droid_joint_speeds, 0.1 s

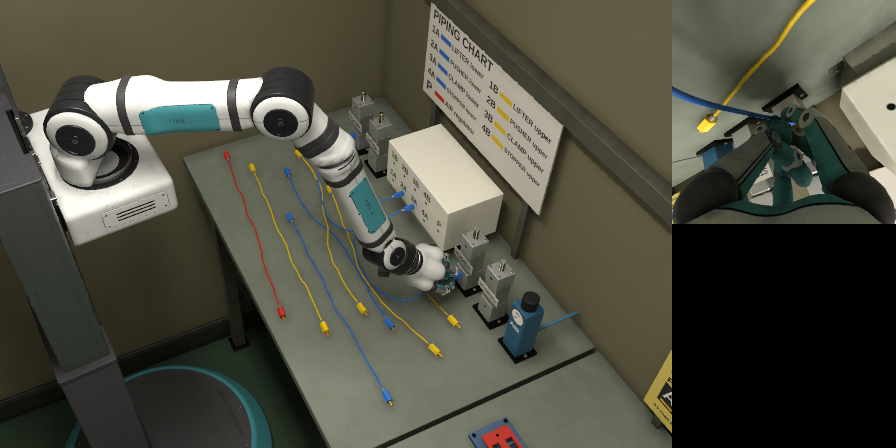R joints 33 76 82 -49 -27 24, 684 -303 50, 69 -4 -72, 72 -5 69, 23, tips 0 32 91, 8 -4 147, -3 -10 124, 8 -14 107, -9 -4 147. Torso joints 940. Base. Camera -76 -1137 1398, 34 60 -73, 87 -49 0

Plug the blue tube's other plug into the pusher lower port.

[0.04, -0.01, 0.10, 0.08, -0.07, -0.13, 0.81, 0.000, 0.000, 0.000, 0.000, 0.000, 0.000, 0.000, 0.000, 0.000, 0.000, 0.000, 0.000, 0.000, 0.000, 0.000, 0.000, 0.000, 0.000, 0.00]
